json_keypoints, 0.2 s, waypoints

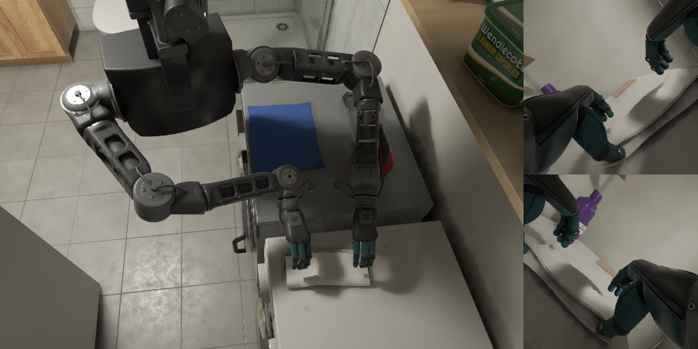R 542 184 891, 48 -15 -87, 87 -7 49, 56, tips 15 11 124, 21 82 125, 4 82 125, -12 82 122. L 594 337 892, 48 -16 -86, -76 42 -50, 56, tips 15 -11 125, 21 -82 125, 4 -82 125, -13 -82 122. Base. Camera 836 -49 1873, -50 20 -84, 35 94 1
{"right": {"points": [484.8, 202.1, 994.9, 508.8, 187.0, 872.2, 575.1, 181.5, 909.5], "thumb": [15.0, 10.9, 124.5], "index": [21.0, 82.3, 125.2], "middle": [3.8, 82.1, 125.4], "ring": [-12.4, 81.7, 121.9]}, "left": {"points": [536.0, 356.5, 995.3, 565.1, 353.3, 872.9, 622.4, 321.4, 910.9], "thumb": [15.0, -11.3, 124.5], "index": [20.6, -82.0, 125.1], "middle": [4.0, -82.2, 125.2], "ring": [-12.6, -82.3, 121.7]}, "base": [0.0, 0.0, 0.000]}

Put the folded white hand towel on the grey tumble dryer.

{"right": {"points": [477.8, 205.9, 1001.4, 498.3, 191.7, 878.1, 565.2, 186.0, 913.1], "thumb": [14.9, 11.8, 123.8], "index": [21.2, 82.0, 125.2], "middle": [3.6, 82.4, 125.8], "ring": [-12.0, 82.2, 122.1]}, "left": {"points": [527.1, 358.9, 1001.7, 553.4, 356.9, 878.7, 611.0, 324.3, 914.6], "thumb": [14.9, -11.8, 124.6], "index": [20.8, -82.3, 124.5], "middle": [4.0, -82.2, 125.4], "ring": [-12.6, -82.6, 122.4]}, "base": [0.1, 0.0, 0.000]}
